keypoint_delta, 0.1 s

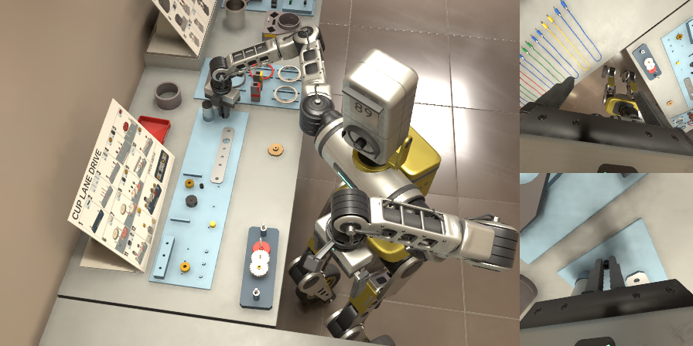R -136 1458 1310, 0 100 0, 88 0 -48, 12. L 142 1008 501, 0 100 0, -52 0 85, 110. Base. Camera 1482, -1 81 59, 100 1 0

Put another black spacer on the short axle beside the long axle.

R500490500510500494490500506 B500500500
